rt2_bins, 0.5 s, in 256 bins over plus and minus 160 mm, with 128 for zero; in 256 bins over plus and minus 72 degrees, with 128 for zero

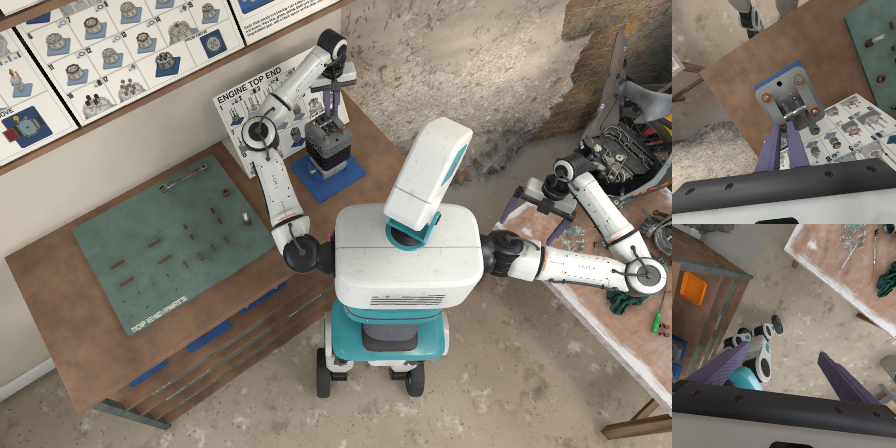R 196 -388 179, -18 10 -98, -50 -87 0, 128. L 554 168 264, 0 0 -100, -25 97 0, 12. Base. Camera -430 190 1465, 45 -2 -89, -1 -100 2

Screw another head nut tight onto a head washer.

0 128 128 128 128 128 128 0 128 128 127 128 128 80 201 128 128 128
